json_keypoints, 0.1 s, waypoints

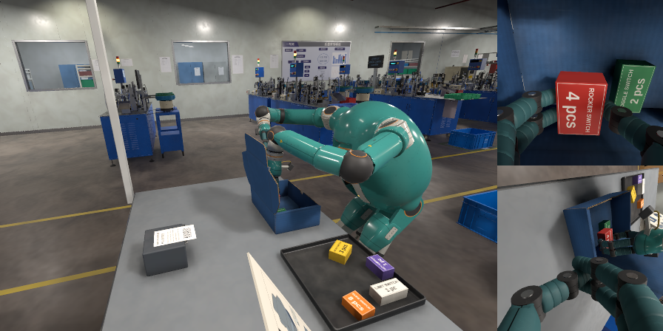R 484 -60 966, 7 74 -67, 6 67 74, 0, tips 0 2 141, 12 0 144, -12 0 144. L 535 180 865, 14 2 -99, -12 99 1, 40, tips 0 29 145, 12 -29 146, -12 -29 146. Base. Camera 752 1056 1304, -15 -93 -33, -99 17 -3
{"right": {"points": [475.5, -148.7, 1046.6, 483.4, -66.5, 959.0, 484.5, -53.1, 973.9], "thumb": [0.0, 2.3, 141.0], "index": [11.5, -0.1, 144.0], "middle": [-11.5, 0.1, 144.4]}, "left": {"points": [519.0, 177.4, 983.4, 531.7, 210.1, 864.7, 539.1, 150.3, 864.3], "thumb": [0.0, 28.8, 145.3], "index": [11.5, -28.7, 146.3], "middle": [-11.5, -28.5, 146.2]}, "base": [0.0, 0.0, 0.000]}

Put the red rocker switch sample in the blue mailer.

{"right": {"points": [476.1, -148.5, 1047.3, 484.0, -66.3, 959.7, 485.2, -52.9, 974.6], "thumb": [0.0, 16.4, 132.0], "index": [11.5, -12.1, 137.1], "middle": [-11.5, -13.9, 136.4]}, "left": {"points": [518.4, 178.7, 947.2, 531.8, 203.6, 828.4, 538.0, 158.6, 828.4], "thumb": [0.0, 18.1, 142.6], "index": [11.5, -20.0, 144.4], "middle": [-11.5, -19.9, 144.4]}, "base": [0.3, -0.3, 0.000]}
